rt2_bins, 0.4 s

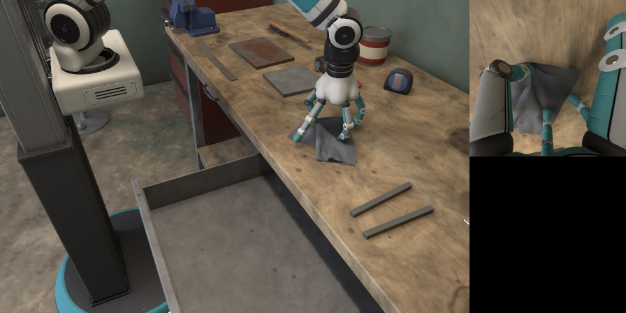R 586 -336 169, 6 1 -100, 48 -88 2, 82, tips 0 -49 146, 112 -37 129, 28 39 147, -30 40 146, -113 -37 129. Camera 67 -951 702, 29 72 -63, 92 -39 -3

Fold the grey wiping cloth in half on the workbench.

0 129 132 128 127 128 124 93 128 122 128 128 128 128 130 132 128 125 133 127 128 128 128
